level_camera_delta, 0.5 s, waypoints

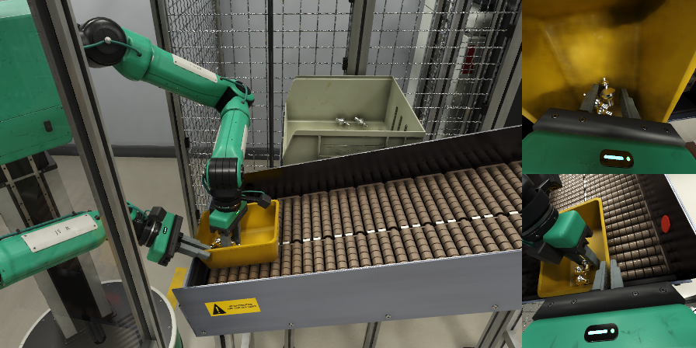R -146 653 637, 85 52 4, -4 14 -99, 7. L -88 694 702, 2 100 -7, -39 -5 -92, 40. Camera 1568, -1 56 83, 100 2 0

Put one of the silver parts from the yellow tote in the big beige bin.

R500500500500500500493 L500501500500500500460
